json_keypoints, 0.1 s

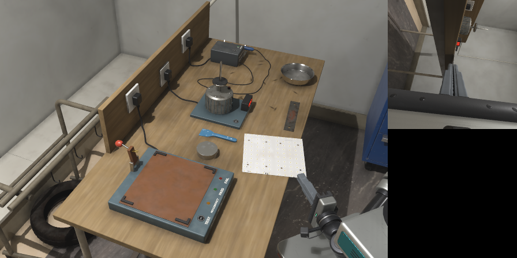R 397 14 1, 99 -15 0, 0 0 100, 1. Camera -278 692 966, 70 -29 -65, -38 -93 1
{"arm": {"points": [278.4, 31.2, 0.9, 397.1, 13.8, -9.7, 397.2, 13.7, 11.3]}}

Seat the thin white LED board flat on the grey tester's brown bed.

{"arm": {"points": [278.7, 31.0, 0.9, 397.5, 14.1, -25.1, 397.5, 14.0, 26.7]}}
